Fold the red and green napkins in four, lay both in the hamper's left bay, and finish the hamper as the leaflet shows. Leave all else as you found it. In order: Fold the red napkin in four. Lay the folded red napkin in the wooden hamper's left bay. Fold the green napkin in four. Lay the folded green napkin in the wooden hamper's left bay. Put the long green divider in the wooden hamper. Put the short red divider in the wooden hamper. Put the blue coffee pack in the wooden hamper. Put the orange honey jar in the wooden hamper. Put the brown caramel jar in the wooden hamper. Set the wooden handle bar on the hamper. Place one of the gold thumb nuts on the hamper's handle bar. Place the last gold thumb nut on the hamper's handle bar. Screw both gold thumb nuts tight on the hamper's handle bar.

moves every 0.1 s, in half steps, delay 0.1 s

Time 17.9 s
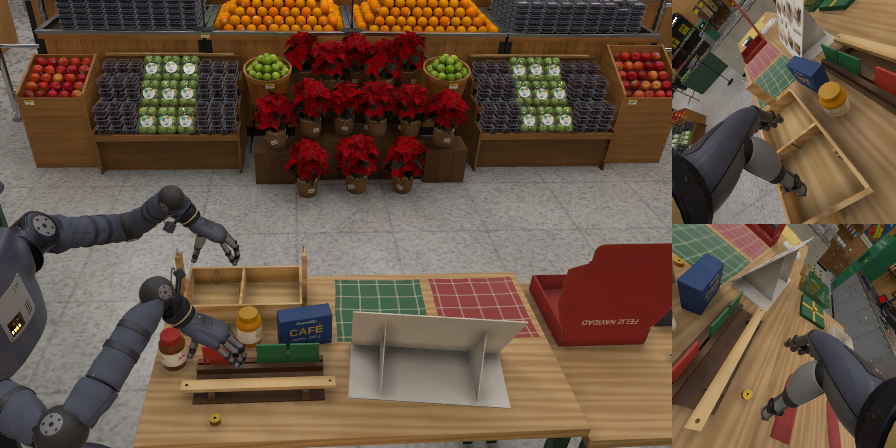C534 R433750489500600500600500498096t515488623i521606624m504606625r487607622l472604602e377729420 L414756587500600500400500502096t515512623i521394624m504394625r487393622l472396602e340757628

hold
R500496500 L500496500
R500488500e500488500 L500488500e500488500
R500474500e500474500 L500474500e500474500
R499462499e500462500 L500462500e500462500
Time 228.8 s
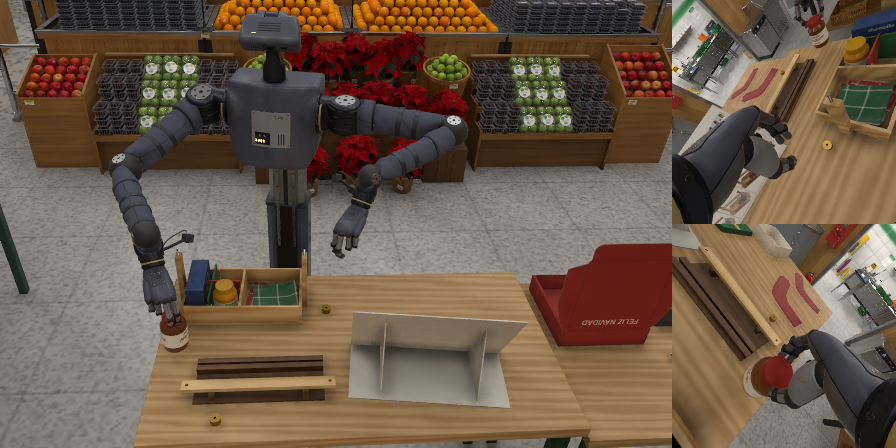C534 R395761540500600500546500411045t515515624i524576626m506575625r490543556l478542551e343705630 L507747592500600500554500584026t515474625i524433626m506433626r490460566l479461560e586682656

R533438589500482500500e451468533
R534438590501482501500t502526494i498485497m500488497
R539440592503482500500t502525495i498486497m500489497
R539444595501482499500t502523495m500490497
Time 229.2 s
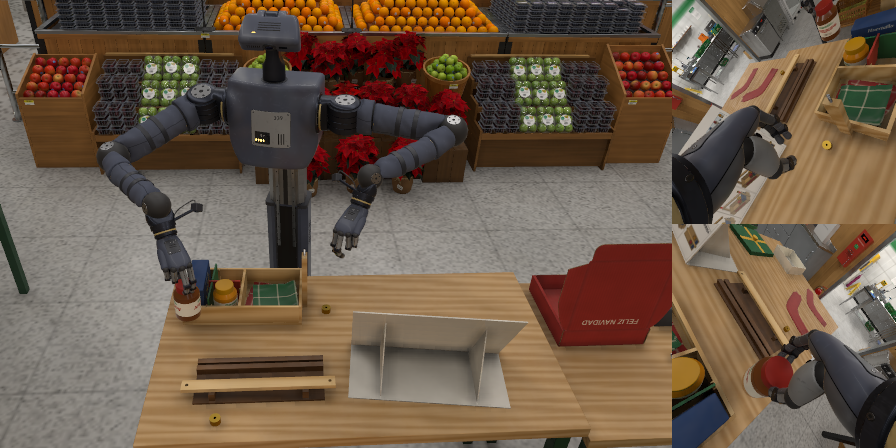C534 R401750557499600499555500417045t515515625i524576626m506574625r490543556l478542551e336701636 L507747592500600500554500584026t515474625i524433626m506433626r490460566l479461560e586681656

R537464602501480499500t502522496i498487498
R537482610503478500500t502521496m500491498
R539492611503478500500
R537494607501478499500e480496528
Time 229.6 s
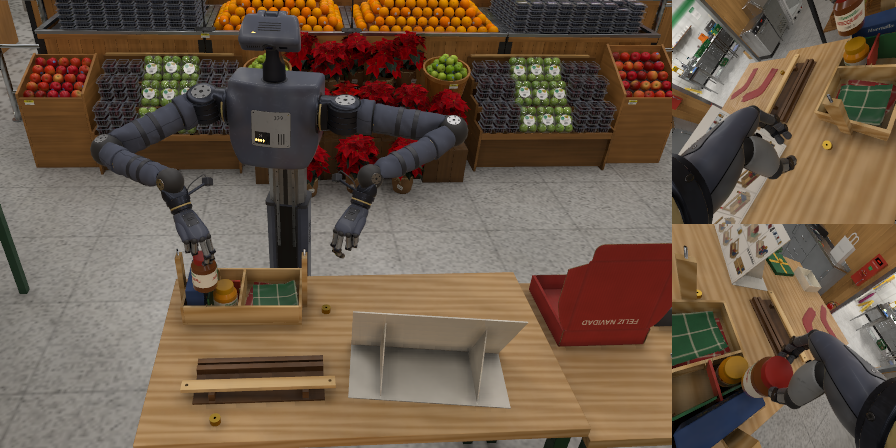C534 R409744579499600500567500426045t515515625i524576626m506575625r490543556l478542551e329699643 L507747592500600500554500584026t515474625i524433626m506433626r490460566l479461560e586681656

R539502606501478499500e485498524
R540510602503480500500e490508518
R532522576503486500500e496514513
R519530547500492500500e499516510
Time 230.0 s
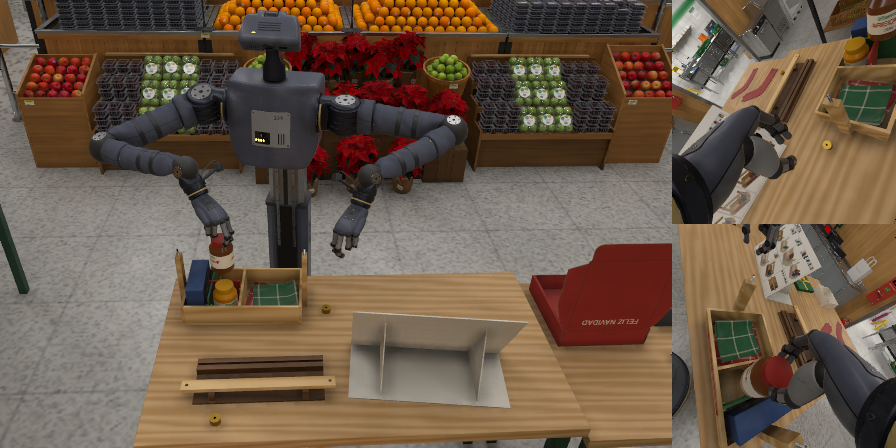C534 R417745600500600500577500437045t516515625i524576626m506575626r490543556l478542551e326699649 L507747592500600500554500584026t515474625i524433626m506433626r490460566l479461560e586681656

R509522523500496500500e500510506
R501508507
hold
Rt501520496i499487497
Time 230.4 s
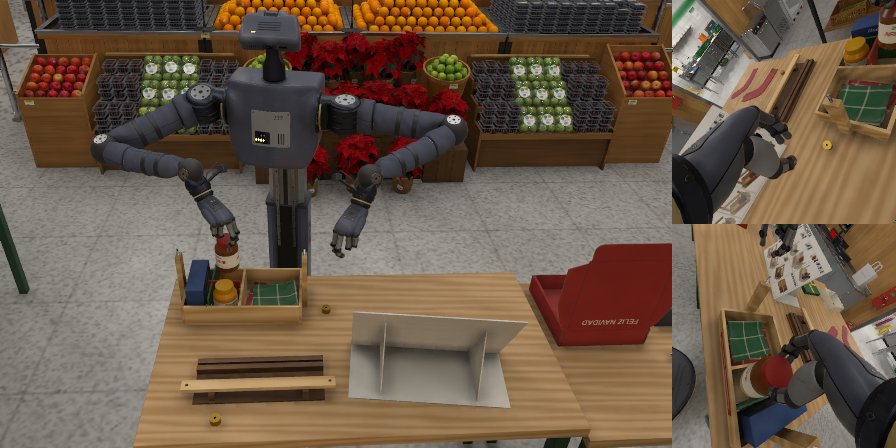C534 R419749605500600500579500438045t516515625i524576626m506575626r490543556l478542551e326702650 L507747592500600500554500584026t515474625i524433626m506433626r490460566l479461560e586681656

R501498501
R500510497501500499500
R499524493t501523496m500490497
R499544493t501525495i498487497
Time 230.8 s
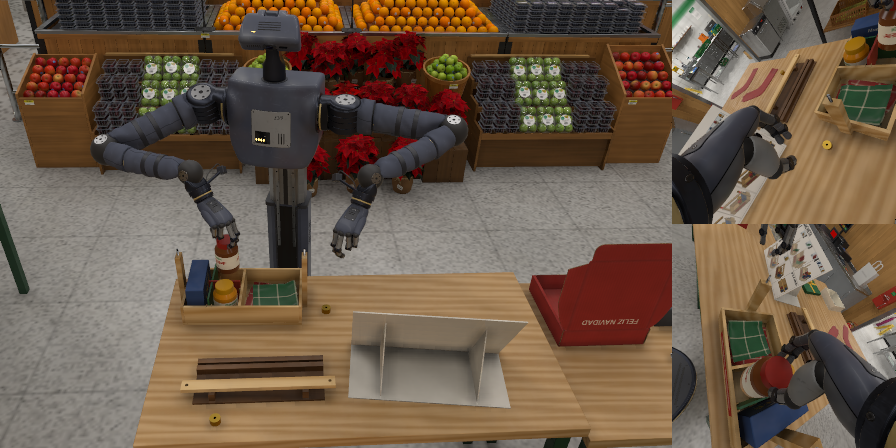C534 R419751604500600501579500438045t515515624i524576626m506574626r490543556l478542551e326702650 L507747592500600500554500584026t515474625i524433626m506433626r490460566l479461560e586681656

R500562497i498486498m500489497
R501578501
R501582504t502525495
R500564503499500499500t502524495
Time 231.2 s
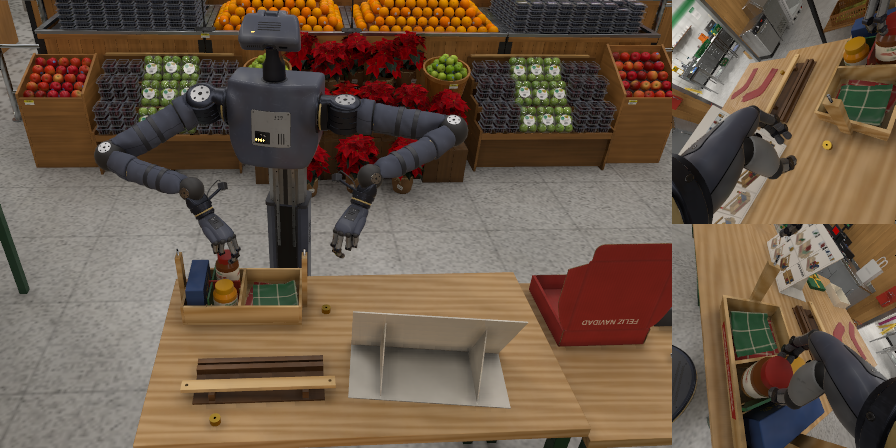C534 R419766604500600501579500439045t515515624i524576626m506574626r490543556l478542551e327708652 L507747592500600500554500584026t515474625i524433626m506433626r490460566l479461560e586681656

R500542503t502523496i498487497m500490497
R499522501t502522496i498488497
R500512500t502521496m500491497
R500506500
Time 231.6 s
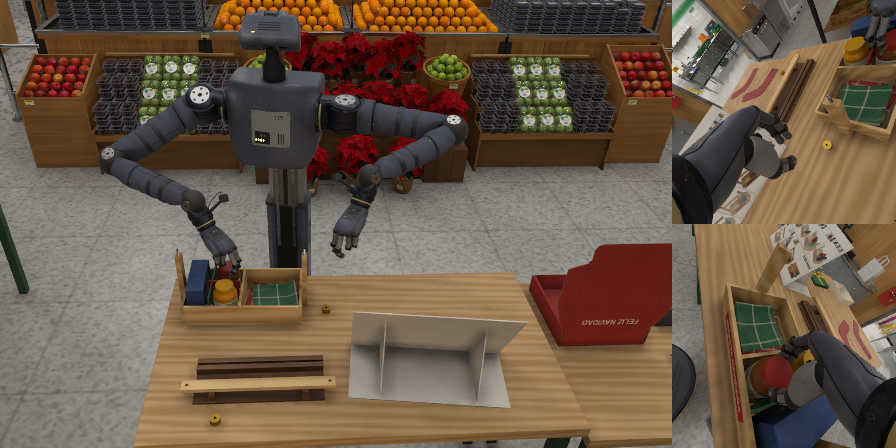C534 R419775604501600500579499439045t515515624i524576626m506574626r490543556l478542551e328713654 L507747592500600500554500584026t515474625i524433626m506433626r490460566l478461560e586681656

Rt502524496i498487498m500490497
Rt502527495i498486498m500489497
Rt502529494i498485497m500488496
R499504501t501522496i499488498m500491497
R500504500t500507499i500496499m500497499
Rt500499500i500501500m500501500
Rt500498500i500502500m500502500
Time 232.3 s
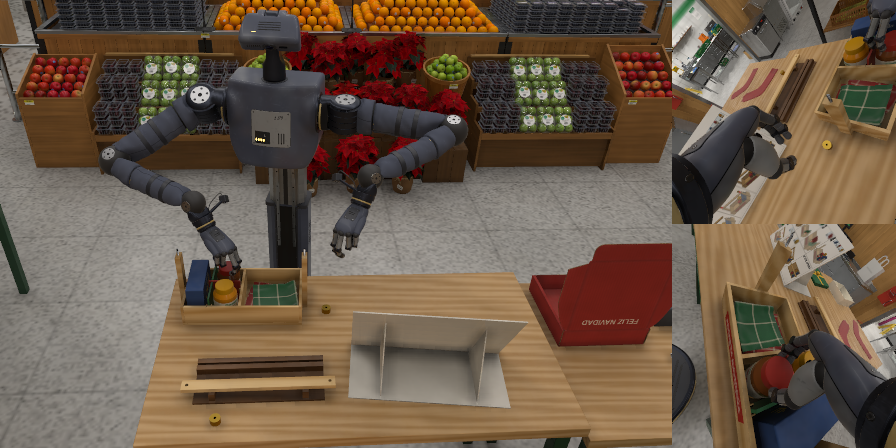C534 R419775604501600500579499438046t515514624i524576626m506574625r490543556l478542551e328713654 L507747592500600500554500584026t515474625i524433626m506433626r490460566l479461560e586681656

Rt500497500i500504500m500503500
Rt500496500i500504500m500504500
Rt500491500i500510500m500512500r500499502l500499502
R501498501t500495500m501510500r500498506l501498505
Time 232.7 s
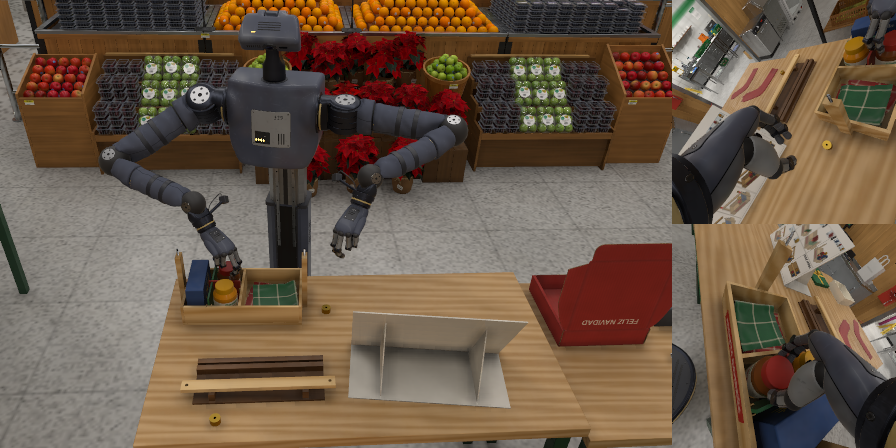C534 R419775604501600500579500438054t515510624i524580626m506578625r490543556l478542551e329713654 L507747592500600500554500584026t515474625i524433626m506433626r490460566l479461560e586681656

Ri500506500r500499504l500499504
Rr500499503l500499502
Rr500500502l500500502
hold
Rr500500502
R500494500r500500502l500500502
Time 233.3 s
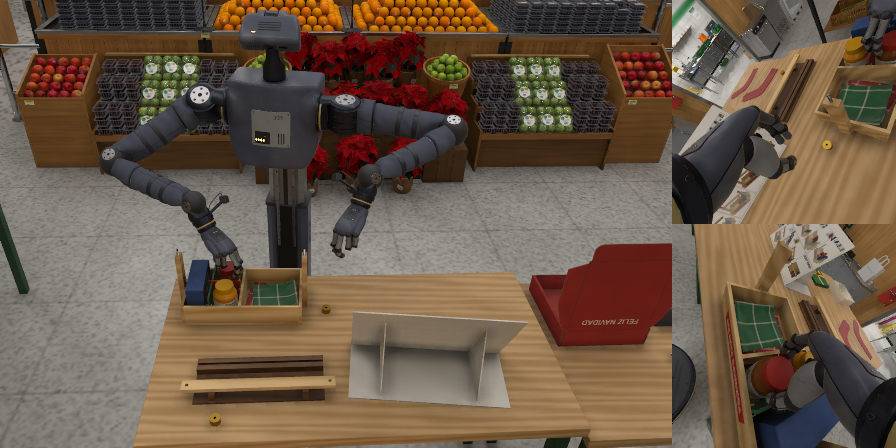C534 R419775604501600500579500438067t515506624i524588626m507587625r490541562l478540557e329713654 L507747592500600500554500584026t515474625i524433626m506433626r490460566l479461560e586681656

R500486500r500500502
R500474500r500500502
R499464501r500500502l501500501
R499462501e493476493
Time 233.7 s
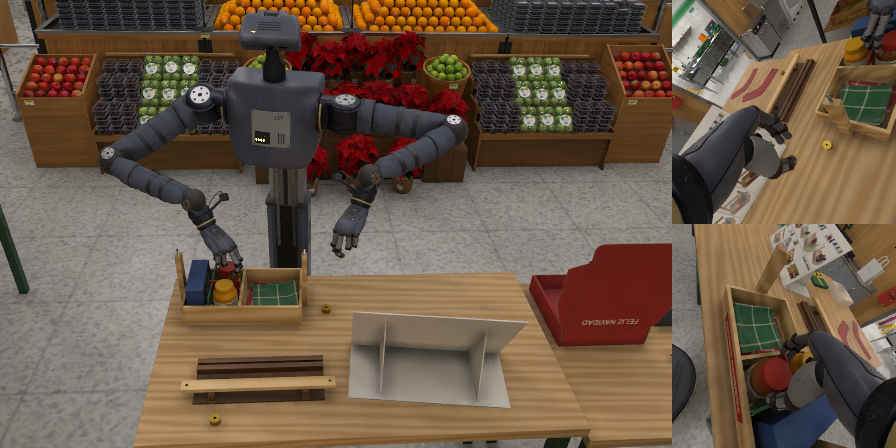C534 R419772604501600500579499438067t515506624i524588626m507587625r490541565l478540558e328712653 L507747592500600500554500584026t515474625i524433626m506433626r490460566l479461560e586681656

R500466500
R500478500l500499501
hold
hold
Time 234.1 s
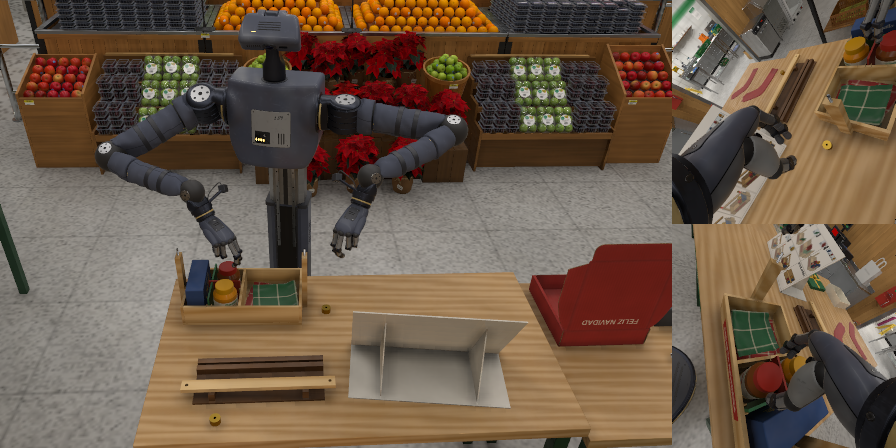C534 R419765604501600500579499438067t515506624i524588626m507587625r490541566l479539559e327709652 L507747592500600500554500584026t515474625i524433626m506433626r490460566l479461560e586681656

hold
B504500505
B514500520
B528501538
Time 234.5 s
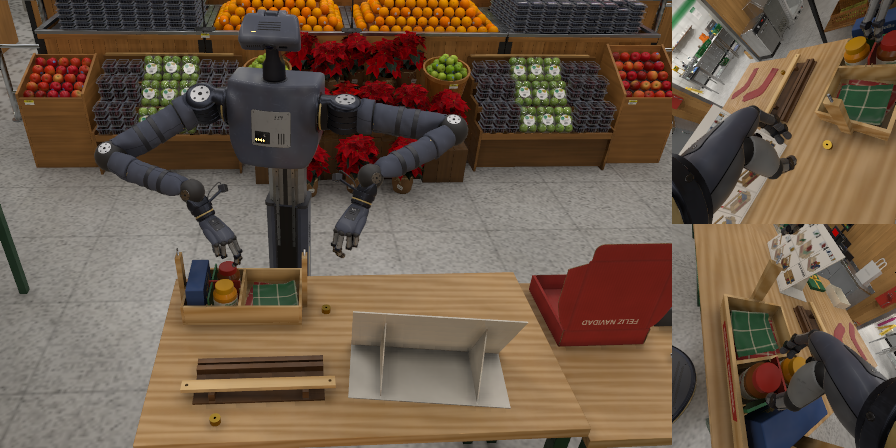C534 R420765603501600500579499439067t515506624i524588626m507587625r490541566l478539560e327708651 L508747592500600500554500584026t515474625i524433626m506433626r490460566l479461560e586681656

R503504491 L503504491 B537502550
L506506489 B538502550
R504502493 B531501540
L500498506 B518500523
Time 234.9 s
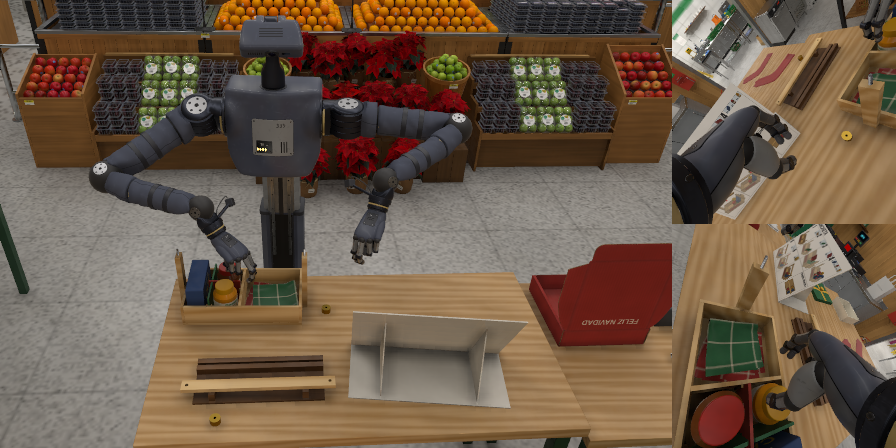C534 R433766583501600501587500451067t515506624i524588626m507587625r490541566l478539560e334709622 L522748585500600500541499591026t515474625i524433626m506433626r490460566l479461560e590681660

R496494513
hold
L494494509
hold
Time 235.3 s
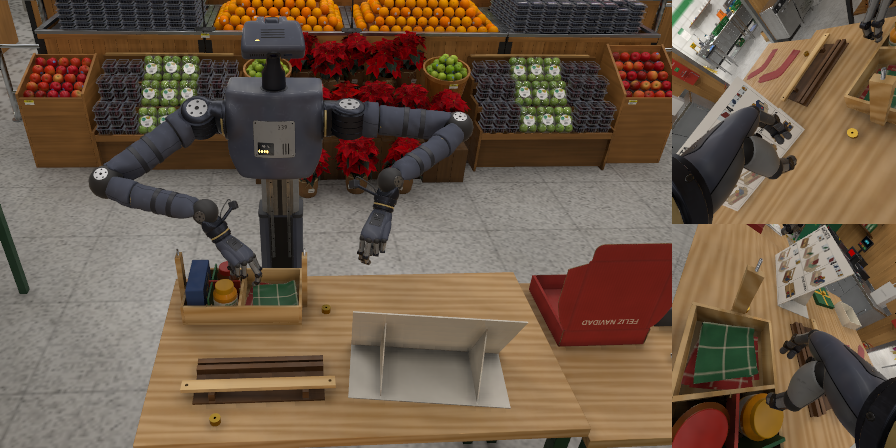C534 R435765582501600500588499453067t515506624i524588626m507587625r490541566l478539560e337708612 L524747586500600500539500592026t515474625i524433626m506433626r490460566l479461560e591681661

hold
hold
hold
hold
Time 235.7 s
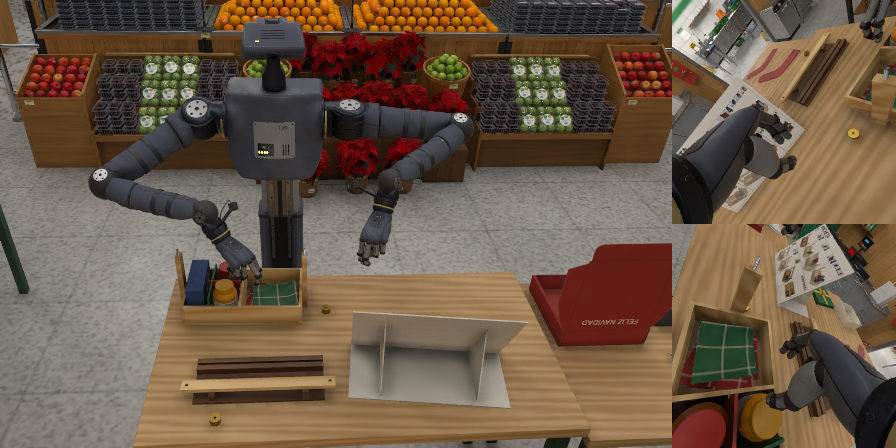C534 R436766581501600501588500453067t515506624i524588626m507587625r490541566l478539560e336709613 L524747584500600500539500592026t515474625i524433626m506433626r490460566l479461560e591681661

hold
R499500496t500501500m500499500 L499500496
R494504483500506500500t500505500i500492500m500495500 L494496477500496500500t500508500i500492500m500492500
R487506468500512500500 L484490456500492500500t500512500i500488500m500488500
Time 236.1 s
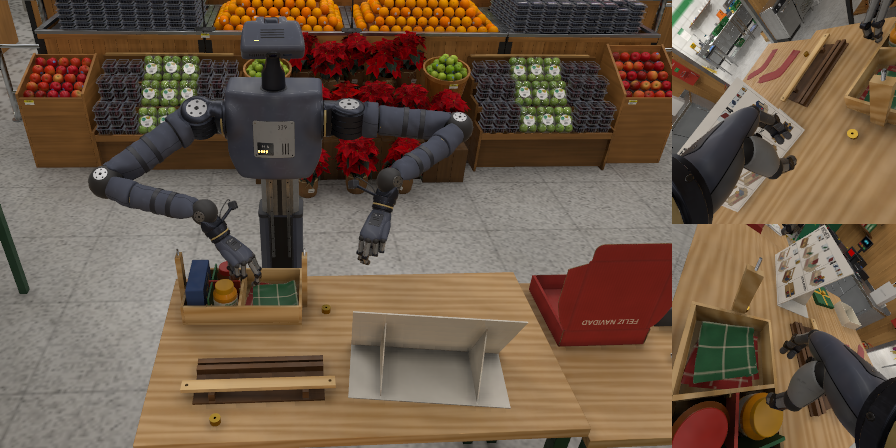C534 R435765580501600500588499453066t515506624i524588626m507587625r490541566l478539560e336708613 L524747584500600500539500592026t515474625i524433626m506433626r490460566l479461560e591681661

R479508453500518500500t500505500i500497500m500495500 L471482432500488500500
R473508442500524500500t500505500i500497500m500496500 L464478414500486500500
R470510434500526500500m500498500l501500499 L461476405500484500500
R470510428500526500500t501515499i499490499m500493499r500500498l501501498 L461476405500482500500
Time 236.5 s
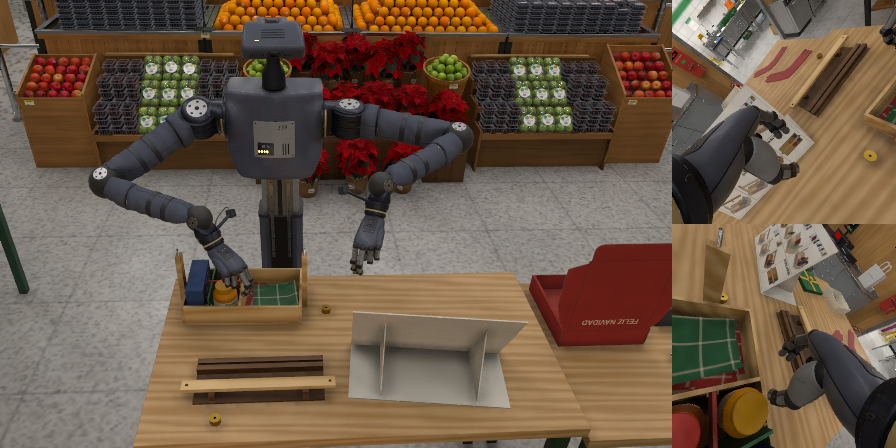C534 R430767570501600500580500440053t515512624i524581626m506581625r490541566l478539560e336709613 L518743569500600500530500595049t515485625i524421626m506421626r490460566l479461560e588682645

R470510428500528500500t500504500i499498500m500497500r500499500l501500500 L461476408500482500500e460492404
R470508428500528500500t500499500i500501500m500500501e508502491 L463478410499482499500
R468510429499528501500m500503500r500500501l500500501e511500489 L463480410499484499500
R467510428499528501500m500502500e513500487 L461486408497484500500
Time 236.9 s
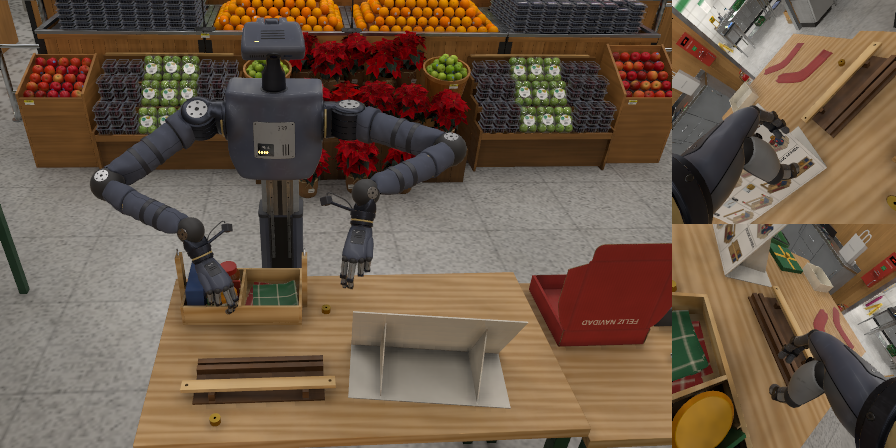C534 R424769554501600501566500425046t515517624i524578626m506578626r490540566l479539560e338710612 L510738549500600501517499599049t515485625i524421626m506421626r490460566l479461560e579681624

R467512428499528501500t500498500 L461504408499482499500
R468508427499528501500 L463518407500482500500
R470508428500528500500 L463530410499484501500
R470510428500528500500 L466536413497484500500
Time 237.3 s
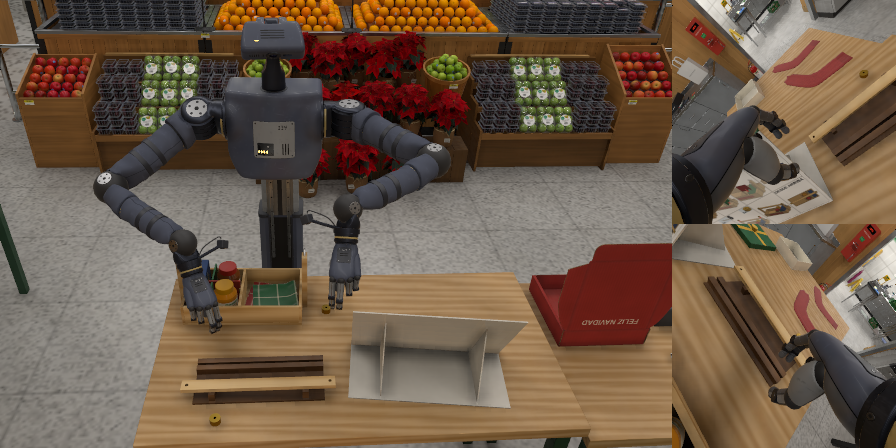C534 R417772539500600501549500413049t515515624i524579626m507579625r490540566l479539560e341710609 L501740529500600501505499600049t515485625i524421626m506421626r490460566l479461560e566682607

R470512428497528500500 L470548420499484499500
R468514429499528501500 L476560428499486499500
R468512429499528501500 L486580452497492500500
R471508429499528501500 L493598476497496500500e465544487
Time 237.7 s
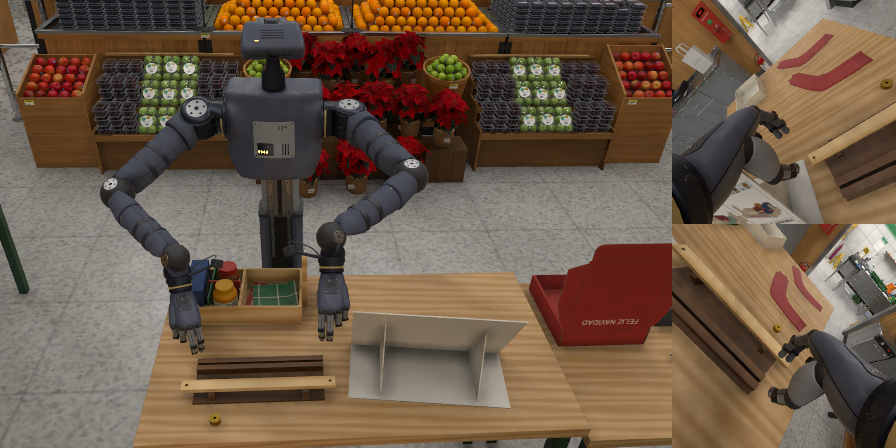C534 R410774523500600501530501405050t515514624i524579626m507579625r490540566l479539560e347712604 L495750512500600501494499600049t515485625i524421626m506421626r490460566l479461560e550688596

R473510434499526501500e537502474 L501606493
R474510438499524501500e537498474 L503600500
R478508448499520501500e534496477 L501584504
R484508462500516500500 L499562504
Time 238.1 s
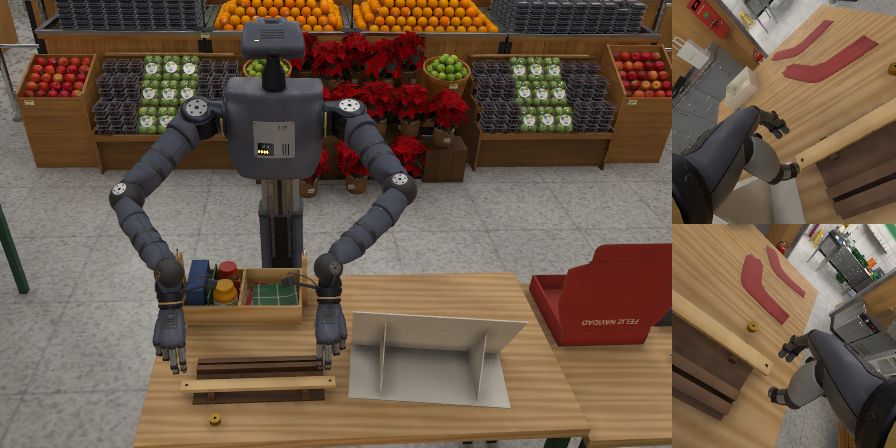C534 R404776509500600500512500401050t515514624i524579626m507579625r490540566l479539560e355713599 L495772511500600500493500600049t515485625i524421626m506421626r490460566l479461560e543698594

R490504479 L497530503
R496500493
hold
hold
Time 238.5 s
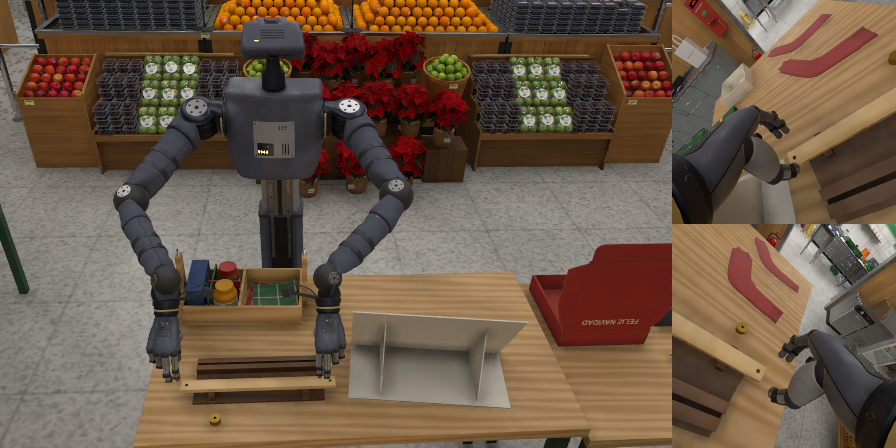C534 R402777505500600501507501400050t515514624i524579626m507579625r490540566l479539560e359713596 L494778511500600500493500600049t515485625i524421626m506421626r490460566l479461560e541702594

L501500499
hold
hold
R513508499 L496512499
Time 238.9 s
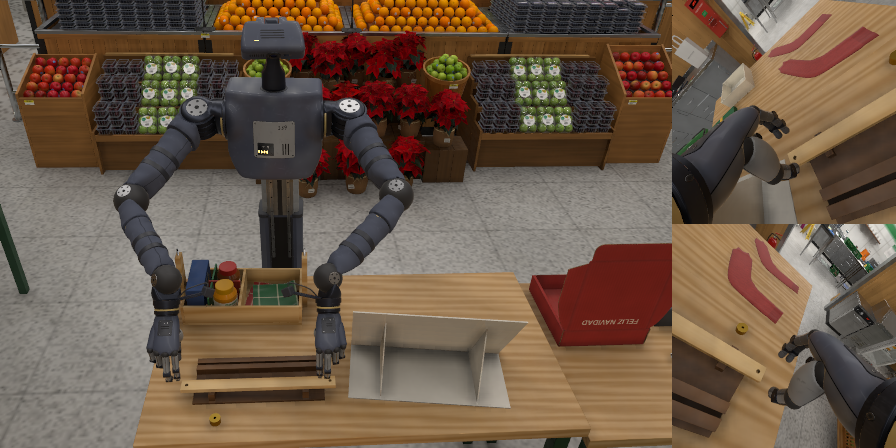C534 R403777505500600500507500400050t515514624i524579626m507579625r490540566l479539560e359713596 L495778511500600500493500600049t515485625i524421626m506421626r490460566l479461560e541702594

R524520496 L494526497
R524540496 L496546499
R516558496 L499558499
R508560497 L500554500
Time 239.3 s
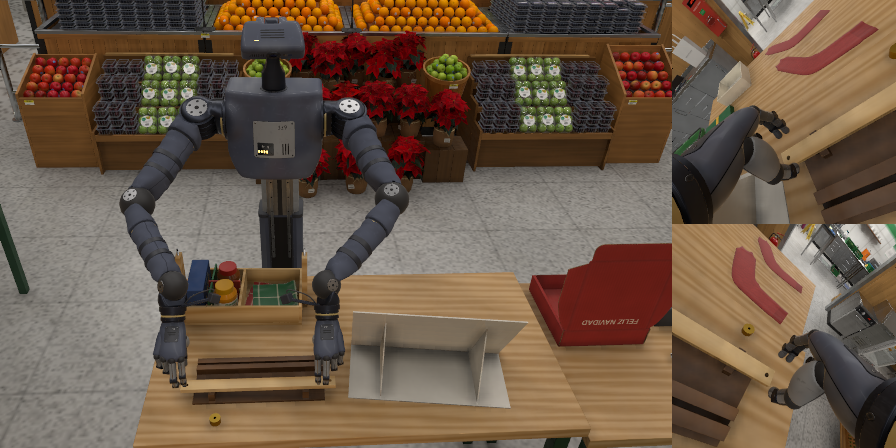C534 R406783504500600501507501400050t515514624i524579626m507579625r490540566l479539560e363715595 L494785510500600500493500600049t515485625i524421626m506421626r490460566l479461560e539705594

R503548500 L497540500
R499532501 L500528500
R499520501 L499516499
L500508500
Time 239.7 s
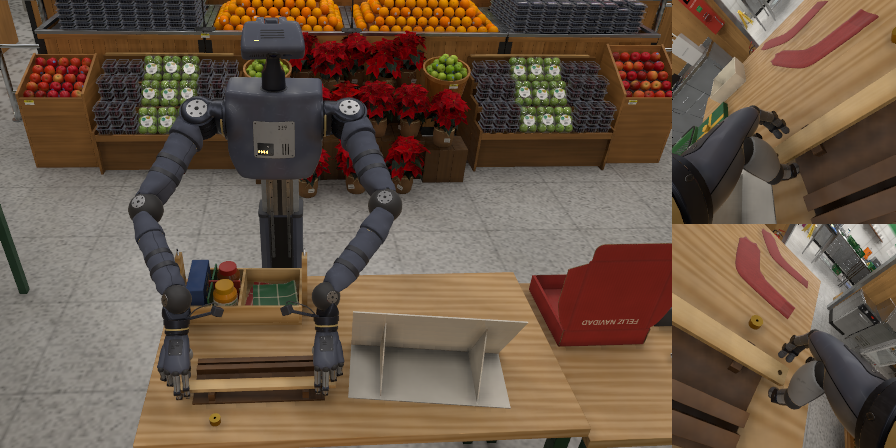C534 R407793504500600501507501400050t515514624i524579626m507579625r490540566l479539560e368720595 L494793510500600500493500600049t515485625i524421626m506421626r490460566l479461560e534711595

hold
hold
R500500500
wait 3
L500498500
hold
hold
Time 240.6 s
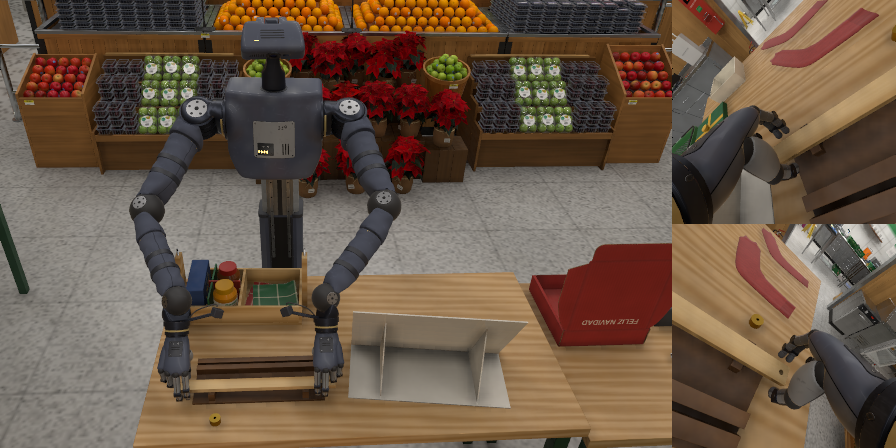C534 R407793504500600500507500400050t515514624i524579626m507579625r490540566l479539560e369720595 L493793510500600500493500600049t515485625i524421626m506421626r490460566l479461560e534711595

hold
Rt500509500i500491500m500492500 Lt500489500i500509500m500509500
Rt500512500i500487500m500488500 Lt500486500i500512500m500513500
Rt500512500m500488500 Li500512500m500512500
Rt500504500m500495500 Lt501489497i499505499m500505498r500500499l500500499
Rt500505499i499495499m500497499 Lt502476492i499510497m500510495r500500497l501500497
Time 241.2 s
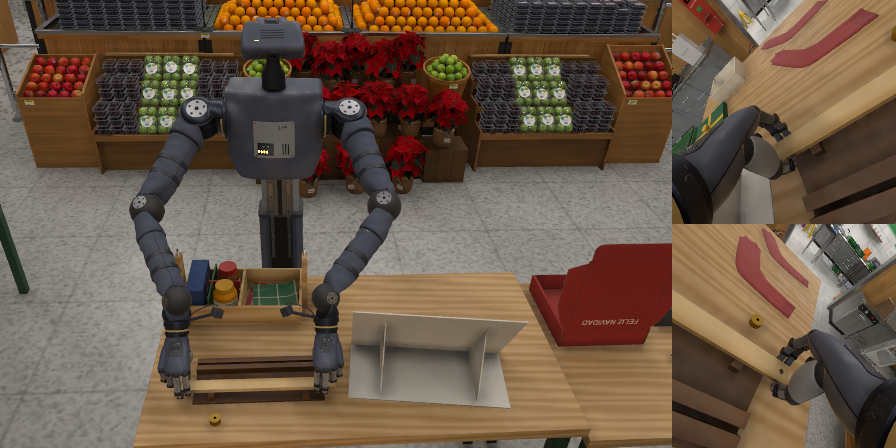C534 R407793504500600500507500400030t515524624i524568626m507569625r490540566l479539560e369720595 L493793510500600500493500600029t515475625i524431626m506431626r490460566l479461560e534711595

Rt502522493i498487496m499491496r500500498l500500498 Lt503471489i498513496m499513494
Rt504536486i497481493m499484493r500500497 Lt503469488i498515495m499515494r500500497
Rt504534486l501500497 Lt504467486i498517494m499517493r500500497l501499497
R500496500t503533487i498480493m499484493r500500497 L500496500t504468487
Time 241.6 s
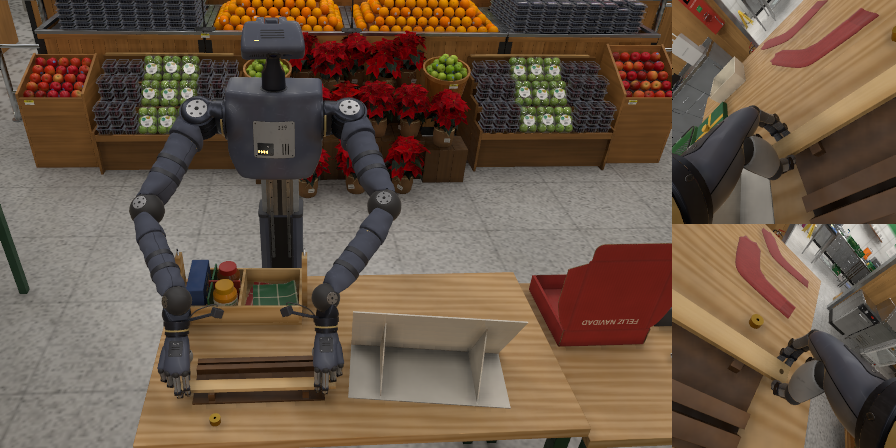C534 R407793504500600500507500400026t515526624i524567626m506567625r490540564l478539558e369720595 L493794510500600500493500600026t515472624i523431625m506431625r490460563l479461557e534711595

R500490500t503531488i498481494m499485494r500500497l501501497 L500490500t504469488i499517495m500516494r500500497
R500478500t503528490i498482495m500486495 L499478501t504471489i498516496r500500497l500500498
R500466500t502525492i498485496m500488496r500500497l500500498 L499466501t503473490i498514496m499514495l500500498
R501460501t502521494i498487496m500490497l500500498 L499458501t503475491i498513496m499513495r500499497l500500498
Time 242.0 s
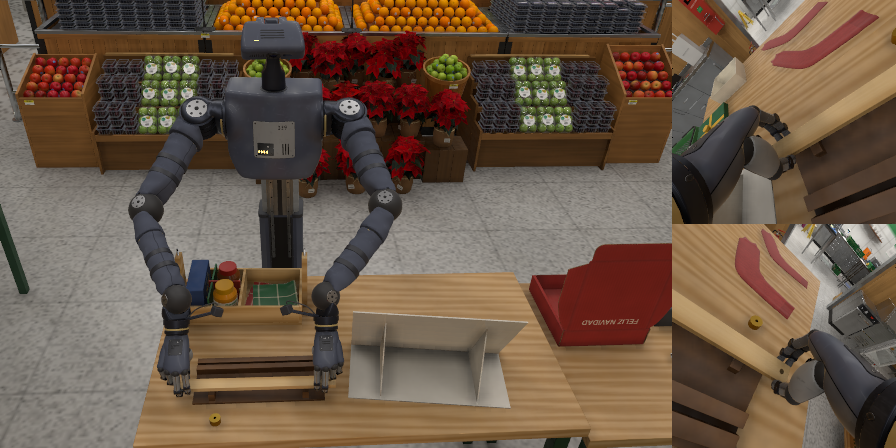C534 R407791504500600500507500400026t515526624i524567626m506567625r490540561l479540555e368719595 L493791510500600500493500600026t515472624i524431625m507431625r490460560l479460554e535710595

R501462501t501517496i498489497m499492498r500501497l500500498 L499458501t502477493i499512497m499512496l500499498e514474494
R501472501t501514497i499490498m500494498r500501497l500501498 L500470500t502479493i499511497m500511496
R500486500t501512497i499492498m500495498l500501498 Lr499499499
Rt501511497m500496498r500501498 Lt502480493i499510497l500499499
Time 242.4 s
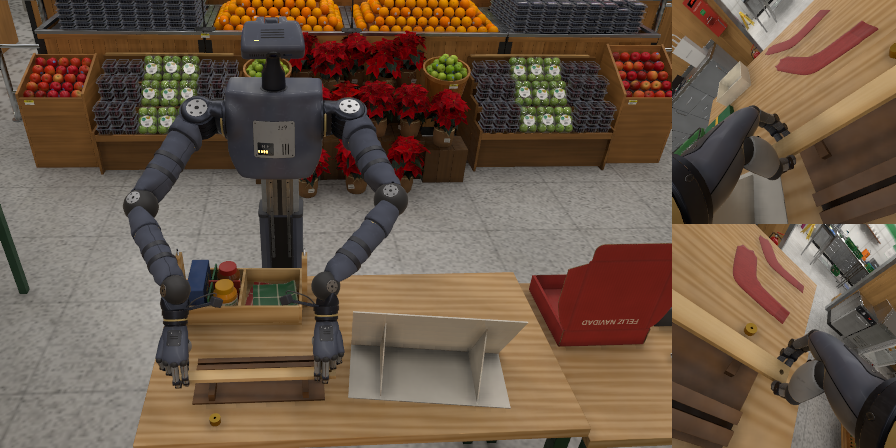C534 R407784504500600500507500400027t515525625i523567626m506567625r490541558l479540553e365717595 L493783510500600500493500600026t514473624i524431625m506431625r491459557l479459551e538706594

Ri499493498m500496499l500501499 Lt502479493i499511497r499498499
Rt501515497i499492498m500495499r500502499 Lt503476492i499512497m499512496
Rt502521494i499489497m500492497 Lt503472490i498514496m499514495
R499496501t502524493i499487496m499491496 L497496503t503471489i498515496
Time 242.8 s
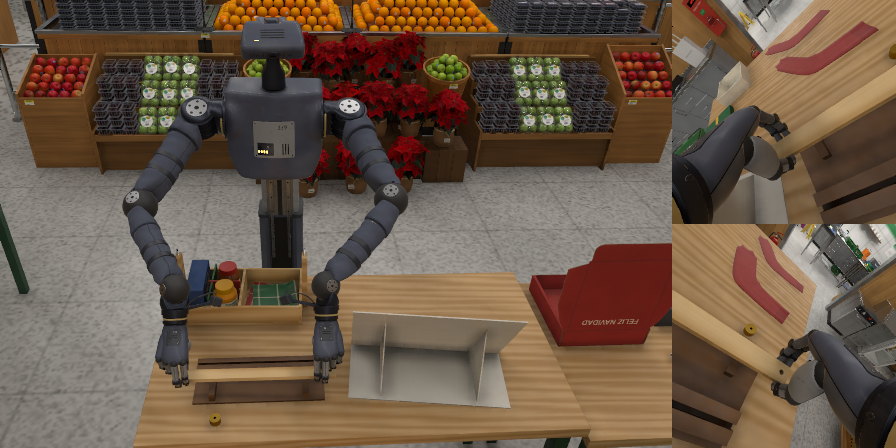C534 R407784504500600500507500400027t515524624i524566626m506567625r490542556l478542551e365716595 L493783510500600500493500600026t515473624i524431625m506431625r490457556l478458551e538706594

R489486509m499490496 L489486509t504470489i498516496m500516495
R475472520500502500500t502522494 L476472516500502500500m500515494
R459456533t502521494m500491497e438478523 L462454524
R448442544500504500500e424468532 L452440534500504500500t503472490i499514496m500513495
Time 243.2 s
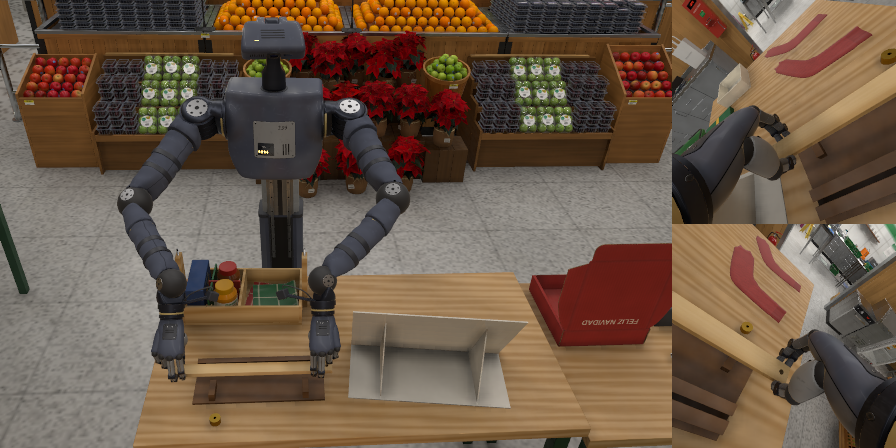C534 R404780506500600500506500400027t515525624i524566626m506566625r490543556l478542551e360715597 L490780512500600500494500600026t515473624i523432625m506432625r490457556l478458551e539705594

R448440558i498488497 L449440548t503475492i499512497m500512496
R455446568500502500500t502520495m500492498 L455448563t502477493i499511497m500511496
R467454577i498489497 L467456574t502478493i499510497m499510496e525476506
R476462581t502519495 L476462575t502480494m499510497
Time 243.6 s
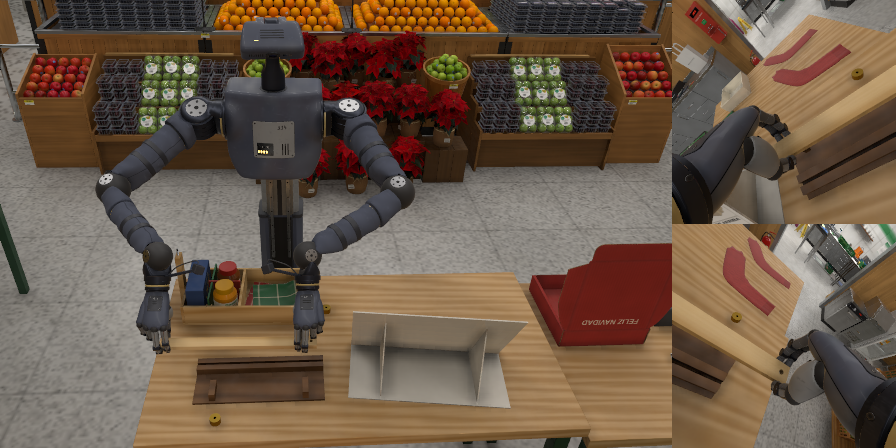C534 R393767519500600499504499400027t515525624i524566626m507567625r490543556l478542551e344710605 L480768524500600500495500600026t515473624i524432625m507432625r490457556l478458551e542700594

R483470571t501518495m499493497 L485472567i499509498m499509497
R490478552t501516496i499490497 L488480552
R496490527t501515497m499494498 L493490527t502478493i498511497m500511496
R499498507i499491497
